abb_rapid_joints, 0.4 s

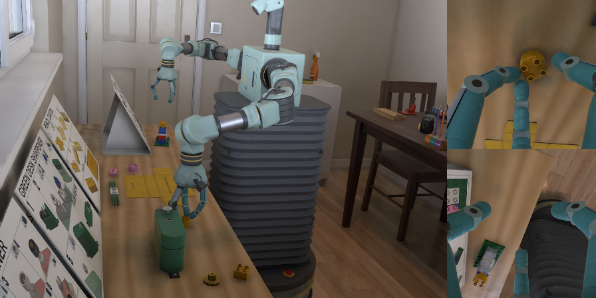R joints 97 77 -92 119 -127 115 16, 385 -408 154, 2 -4 -100, -98 21 -2, 76, tips 0 -46 147, 39 23 146, -40 23 147. L joints 75 71 -87 62 -118 93 0, 447 628 31, 0 1 -100, 79 61 0, 29, tips 0 46 147, 9 -5 147, -9 -5 147. Torso joints 252. Base. Camera 686 1840 598, -25 -92 -29, -97 24 7
T_ROB_R: MoveAbsJ [96.9,76.7,-92.4,119.1,-126.7,114.6,16.4], vmax, fine, tool0;
T_ROB_R: g_MoveTo 75.6;
T_ROB_R: Set_thumb [0.0,-46.3,146.7];
T_ROB_R: Set_index [39.2,22.9,146.4];
T_ROB_R: Set_middle [-39.5,23.0,146.5];
T_ROB_L: MoveAbsJ [75.0,71.3,-86.6,62.3,-117.5,93.4,0.4], vmax, fine, tool0;
T_ROB_L: g_MoveTo 28.6;
T_ROB_L: Set_thumb [0.0,46.4,146.8];
T_ROB_L: Set_index [8.5,-4.8,147.0];
T_ROB_L: Set_middle [-9.3,-5.4,146.7];
Set_torso [252.0];
Set_base [0.0,0.0,0.0];

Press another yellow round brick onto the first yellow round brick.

T_ROB_R: g_MoveTo 76.6;
T_ROB_R: Set_thumb [0.0,-46.8,146.0];
T_ROB_R: Set_index [39.4,22.8,146.1];
T_ROB_R: Set_middle [-39.4,22.5,146.5];
T_ROB_L: MoveAbsJ [73.9,71.0,-86.4,61.7,-116.9,92.2,0.6], vmax, fine, tool0;
T_ROB_L: g_MoveTo 28.3;
T_ROB_L: Set_thumb [0.0,46.5,146.8];
T_ROB_L: Set_index [9.2,-4.9,147.3];
T_ROB_L: Set_middle [-8.9,-5.3,146.5];
Set_base [0.0,0.2,0.0];
